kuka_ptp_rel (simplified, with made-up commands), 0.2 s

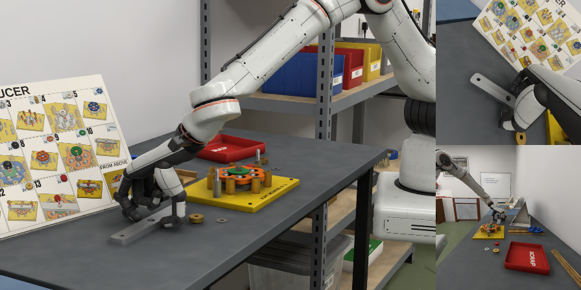R joints -44 33 92 -61 52 78, 613 392 -2, 0 0 -100, 96 -27 0, 27, tips 23 34 155, 23 101 156, 9 62 105, -14 57 94, -30 56 84. Torso joints 450. Base. Camera 159 1693 501, 23 -94 -24, -97 -24 0

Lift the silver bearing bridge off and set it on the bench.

PTP_REL {A1 0.04, A2 -1.50, A3 -0.19, A4 0.80, A5 1.34, A6 -2.13}
GRIP(32.8)
SET_thumb({thumb_x -1.0, thumb_y -2.0, thumb_z 3.0})
SET_index({index_x -1.0, index_y 3.8, index_z 5.1})
